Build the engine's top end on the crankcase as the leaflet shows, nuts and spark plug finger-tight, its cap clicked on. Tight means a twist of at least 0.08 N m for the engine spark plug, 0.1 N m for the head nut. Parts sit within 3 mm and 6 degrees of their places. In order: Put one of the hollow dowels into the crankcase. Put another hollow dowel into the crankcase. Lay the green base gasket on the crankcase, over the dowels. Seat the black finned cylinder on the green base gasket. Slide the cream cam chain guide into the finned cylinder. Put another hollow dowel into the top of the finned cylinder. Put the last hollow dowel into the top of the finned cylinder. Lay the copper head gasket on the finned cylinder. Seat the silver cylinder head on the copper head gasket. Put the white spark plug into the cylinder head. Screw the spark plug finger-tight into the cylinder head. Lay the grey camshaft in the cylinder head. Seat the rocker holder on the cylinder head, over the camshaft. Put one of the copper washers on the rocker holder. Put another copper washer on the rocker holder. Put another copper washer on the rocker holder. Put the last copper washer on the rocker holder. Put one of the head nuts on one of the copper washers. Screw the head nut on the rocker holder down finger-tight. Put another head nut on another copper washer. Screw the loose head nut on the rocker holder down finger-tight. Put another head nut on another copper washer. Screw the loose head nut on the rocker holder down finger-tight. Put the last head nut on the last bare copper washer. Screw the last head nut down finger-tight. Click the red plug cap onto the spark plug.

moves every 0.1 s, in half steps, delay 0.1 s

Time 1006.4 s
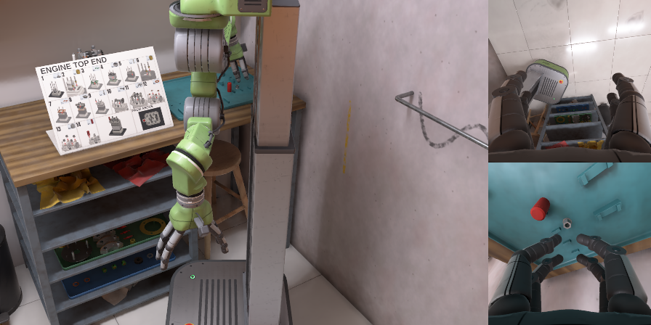C532 R502729778531595500498500600022t519481647i518519647m482519646r482481646e476675701 L475712486500600500408500460126t518574647i518426647m482426647r482574647e476662561

R500506498
hold
hold
hold
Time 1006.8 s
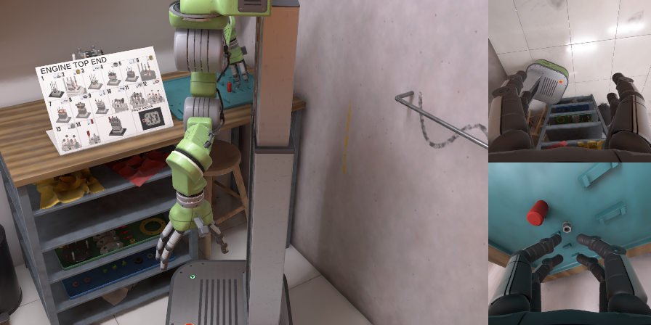C532 R502731778531595501499500600022t519481647i518519647m482519646r482481646e476676701 L475712486500600500408500460126t518574647i518426647m482426647r482574647e476662561

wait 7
R498498498
hold
hold
hold
R496506496500504500500
R492514494500508500500
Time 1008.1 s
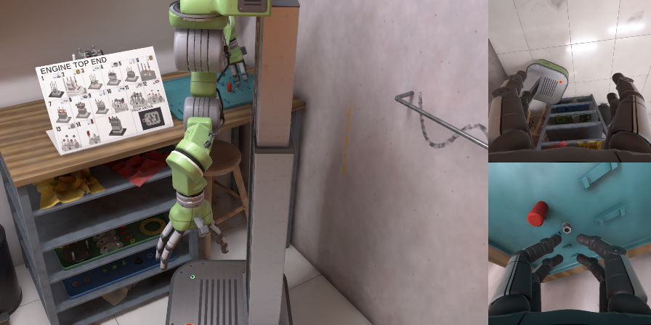C532 R501731778531595501499500600022t519481647i518519647m482519646r482481646e476676701 L475712486500600500408500460126t518574647i518426647m482426647r482574647e476662561

R494520494
R496520496
R498516498
R500510498
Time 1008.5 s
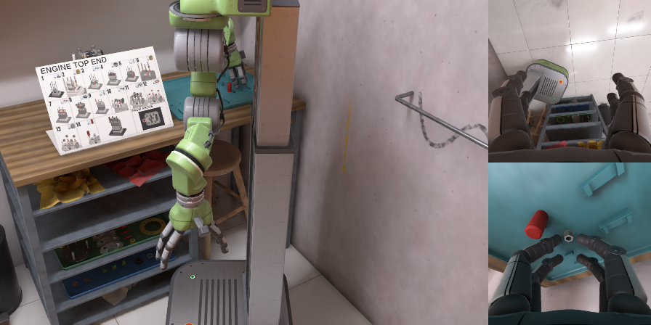C532 R500736777531595499502500600022t519481647i518519647m482519646r482481646e476676700 L475712486500600500408500460126t518574647i518426647m482426647r482574647e476662561

R500504498
Ri500501500
hold
Ri500501500
Rt500502500i500498500m500498500r500502500
Rt500504500i500496500m500495500r500505500
hold
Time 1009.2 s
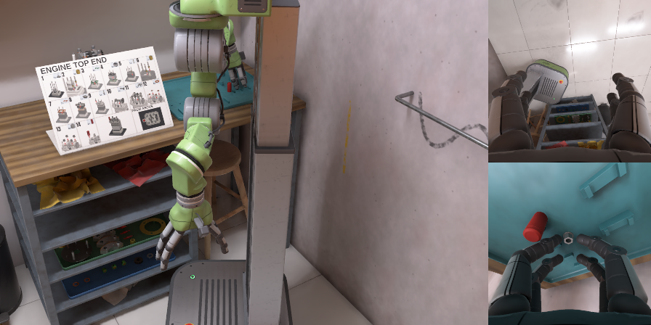C532 R500737777531595500502500600021t519481646i518518646m482519646r482481646e476676700 L475712486500600500408500460126t518574647i518426647m482426647r482574647e476662561

Rt500504500i500495500m500495500r500505500
Rt500504500i500495500m500495500r500505500
Rt500504500m500495500r500505500
Rt500504500i500495500m500495500r500505500
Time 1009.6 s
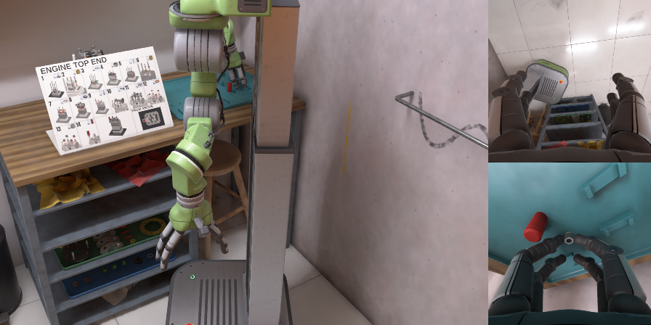C532 R500737777531595500502500600012t519486646i518514646m482513647r482487647e476676700 L475712486500600500408500460126t518574647i518426647m482426647r482574647e476662561

Rt500499500i500501500m500495500r500505500
Rm500495500r500505500
Rm500495500r500505500
Rt500506498i500491497m500494497r500506497
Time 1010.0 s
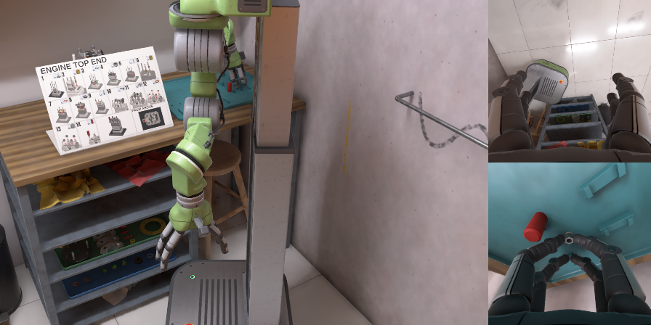C532 R500737777531595500502499600011t519486647i518513647m482508647r482492647e476676700 L475712486500600500408500460126t518574647i518426647m482426647r482574647e476662561

R500500498t500511496i500484494m500487493r500513493
R500494498t500515494i500479491m500482489r500518489
R500482498
R496466500500498500500t500510496i500486494m500489494r500511494
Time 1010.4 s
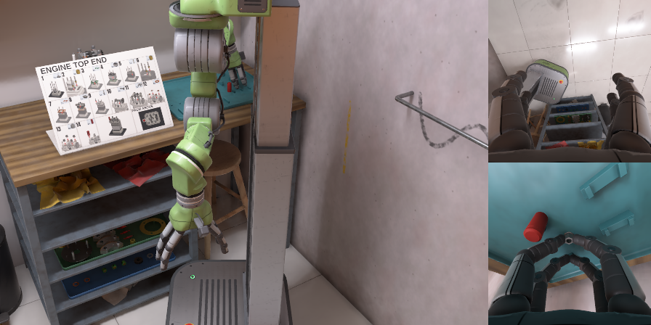C532 R500736777531595500502500600008t519488646i518511646m482505646r482495646e476676700 L475712486500600500408500460126t518574647i518426647m482426647r482574647e476662561

R488454500498492502500t500506498i500491497m500494497r500506497
R466446503496476504500e490494502
R440446507494460504500t500507498m500493497r500507497e480494500
R416450508490444506500t500509496i500488495m500491495r500509495e474492503
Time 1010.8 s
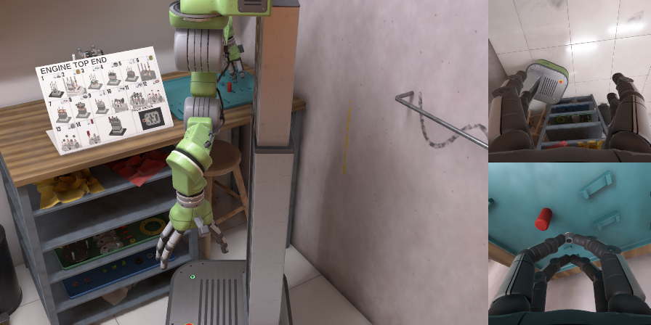C532 R498729777530595500497500600009t519487646i518512646m482506645r482494645e475675700 L475712486500600500408500460126t518574647i518426647m482426647r482574647e476662561

R402456506488432506500t500510496i500486494m500489495r500511495e470492503
R396462502488428506500t500511495i500484493m500487494r500513494e468494501
R396466496488426508500t500512495i500482492m500485493r500515493e468494499
R398470488488426508500t500514494i500480491m500483492r500517492
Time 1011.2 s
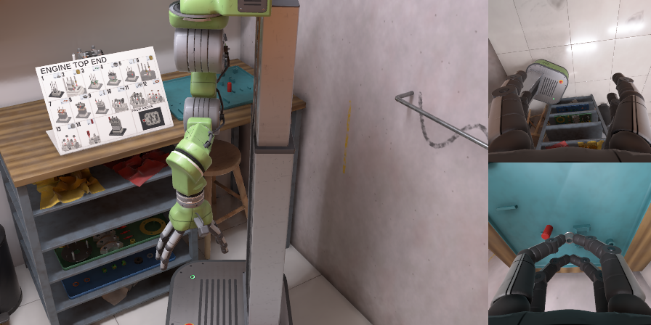C532 R477718779524597507450506586008t519488646i518512646m482506645r482494645e468674700 L475712486500600500408500460126t518574647i518426647m482426647r482574647e476662561

R400472484488426508500
R402474478488424506500
R403474474490426506500m500484491r500516491
R403476470492426508500
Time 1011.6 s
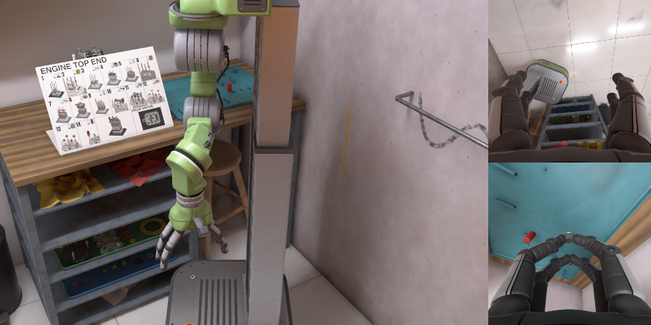C532 R455713777515598510412509546008t519488646i518512646m482505645r482495645e462673699 L475712486500600500408500460126t518574647i518426647m482426647r482574647e476662561

R405476466492426508500
R407478460492424508500
R409476458492424508500
R411476454494424508500
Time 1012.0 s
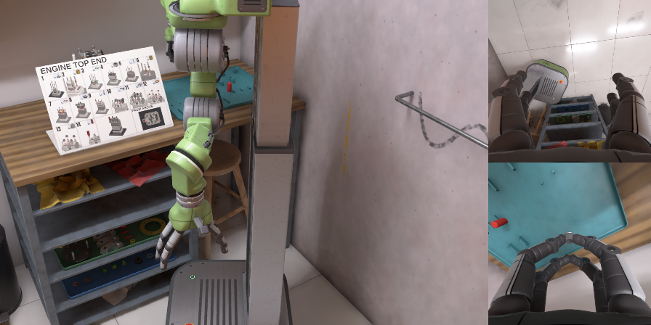C532 R435708770505599510400505493008t519488646i518512646m482505645r482495645e457672696 L475712486500600500408500460126t518574647i518426647m482426647r482574647e476662561

R413476450496426508500
R415476446496426508500
R417474442496424508500
R419474438496424510500
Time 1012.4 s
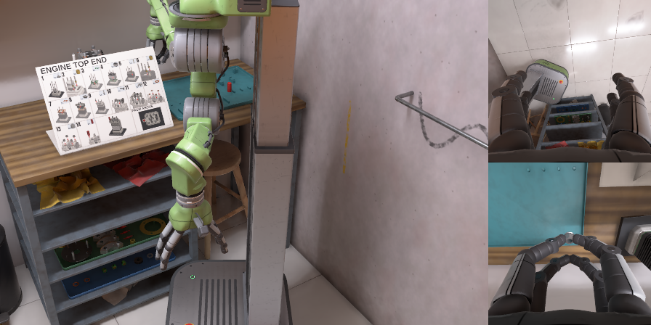C532 R415703759495600507419500441008t519488646i518512646m482505645r482495645e452670692 L475712486500600500408500460126t518574647i518426647m482426647r482574647e476662561

R421474436498426512500
R423472432498426512500
R423470430500426512500
R424470426500426512500
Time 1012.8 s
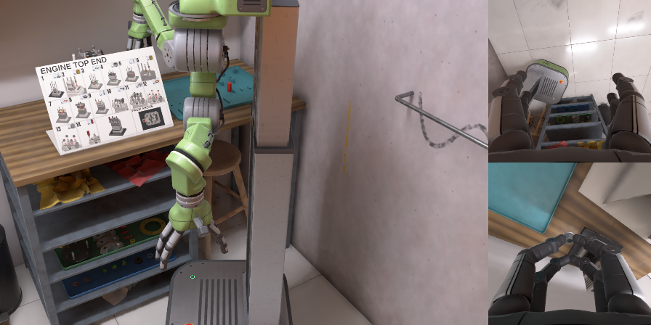C532 R398698746486599500463495407008t519488646i518512646m482505645r482495645e447668689 L475712486500600500408500460126t518574647i518426647m482426647r482574647e476662561

R424470422500426514500
R424466420500426516500
R424464420502428516500
R426464425502436516500
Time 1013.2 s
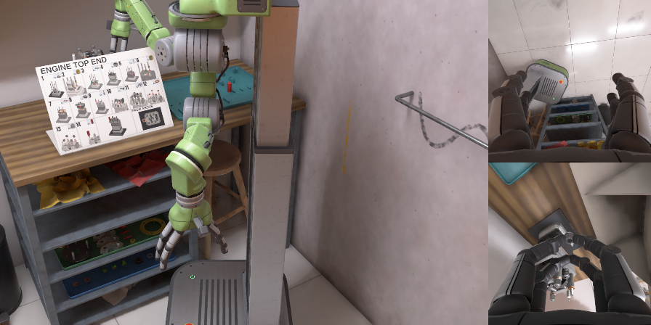C532 R381691729479597491517495402008t519488646i518512646m482505645r482495645e442665685 L474712486500600500408500460126t518574647i518426647m482426647r482574647e476662561

R429464437500444514500
R435466465500462510500
R444468493500480506500
R450472511
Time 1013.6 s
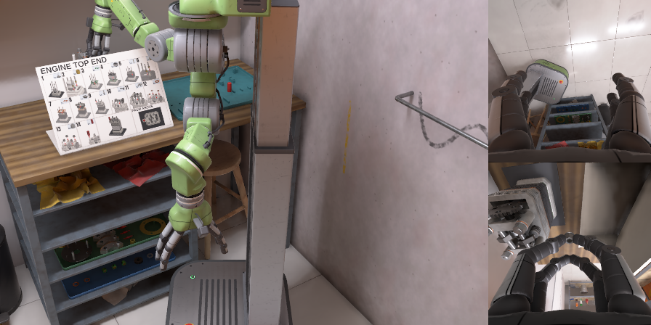C532 R365684716475596483555500416008t519488646i518512646m482505645r482495645e434660684 L474712485500600500408500460126t518574647i518426647m482426647r482574647e476662561

R454476519
R456484521
R460492521
R468496519
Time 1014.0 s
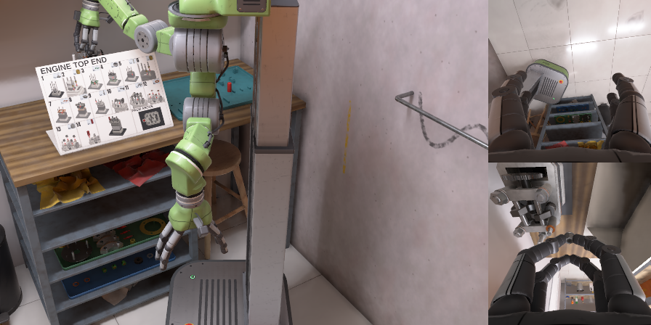C532 R355680720475595482558500419008t519488646i518512646m482505645r482495645e425655689 L474712486500600500408500460126t518574647i518426647m482426647r482574647e476662561

R476498514
R488498508
Rt500511495i500483492m500487493r500513493
Rt500510496i500485494m500488495r500511495
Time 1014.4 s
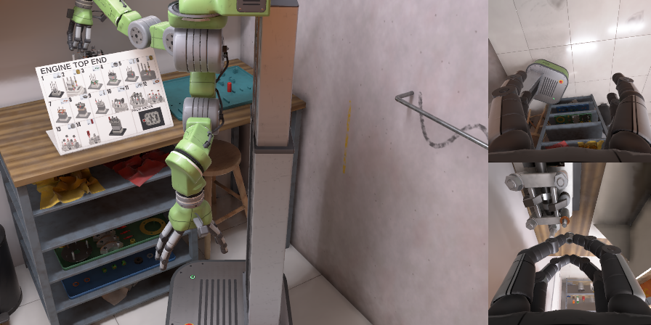C532 R349680723475595482558500418008t519488646i518512646m482505645r482495645e420653692 L474712486500600500408500460126t518574647i518426647m482426647r482574647e476662561

Rt500506498i500491497m500494498r500506498
hold
Rm500494497r500506497
hold
hold
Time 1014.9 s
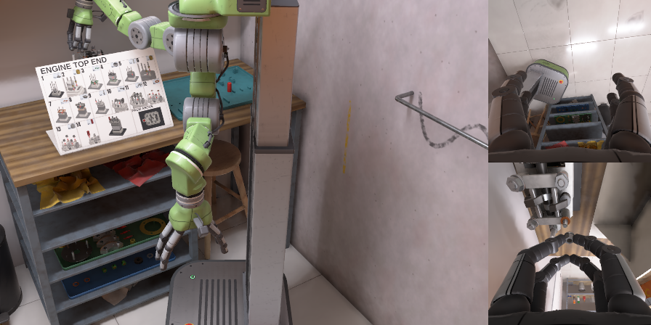C532 R349680723475595483557500418009t519488647i518512647m482506646r482494646e420653692 L474712486500600500408500460126t518574647i518426647m482426647r482574647e476662561

hold
R504498498
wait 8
R506498504
R508500512
R510500514
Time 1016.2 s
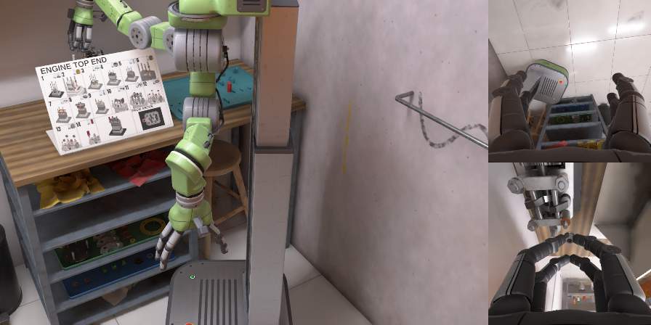C532 R349680723475595483557500418009t519488647i518512647m482506645r482494645e421653692 L474712486500600500408500460126t518574647i518426647m482426647r482574647e476662561

R508500512e504492506 Le500502500
R506502506
R504504502
R502508498
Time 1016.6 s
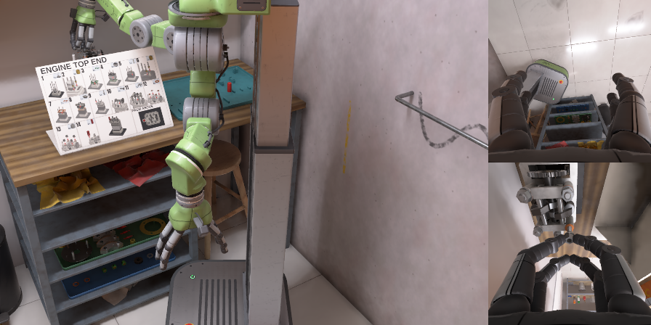C532 R351681726475595483557500418009t519488647i518512647m482506645r482494645e421652693 L475712486500600500408500460126t518574647i518426647m482426647r482574647e476662561

R502508498
R502508498
R502508498
R502508498
